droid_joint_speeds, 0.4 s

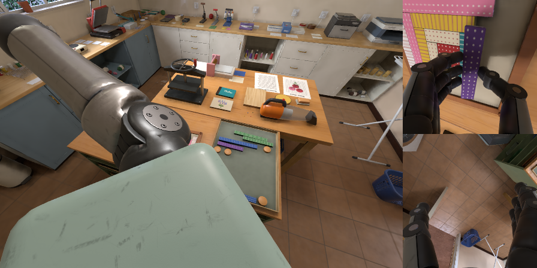R joints -3 135 20 123 -72 44 50, 389 -358 443, 0 0 -100, 0 100 0, 126, tips 0 -75 145, 23 74 147, 0 74 147, -23 74 147. L joints 57 126 -120 107 -22 20 27, 80 596 69, 22 -20 -95, -71 64 -30, 21, tips 0 21 145, 23 -18 147, 0 -18 146, -23 -19 146. Torso joints 866. Base. Head 64 52. Camera 84 68 727, 27 55 -79, 90 -44 0

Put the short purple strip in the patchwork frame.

[0.01, 0.00, 0.00, 0.00, -0.01, 0.00, 0.00, 0.00, 0.000, 0.000, 0.000, 0.000, 0.000, 0.000, 0.000, 0.000, 0.000, 0.000, 0.000, 0.000, 0.02, 0.03, -0.05, -0.01, 0.03, 0.03, 0.02, 0.95, 0.000, 0.000, 0.000, 0.000, 0.000, 0.000, 0.000, 0.000, 0.000, 0.000, 0.000, 0.000, -0.002, 0.000, 0.000, 0.000, 0.00, 0.00]
